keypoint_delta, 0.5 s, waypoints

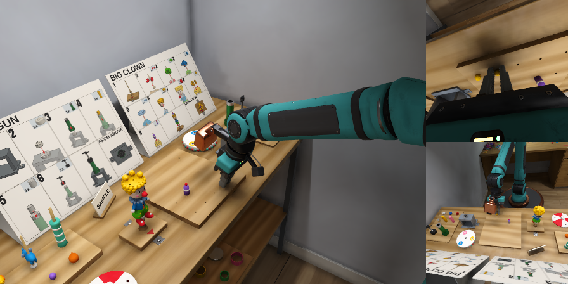R 30 629 770, -24 95 19, -61 0 -79, 13. Camera 645, 0 54 84, 100 1 0

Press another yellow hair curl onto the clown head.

R484430487497500495503500501
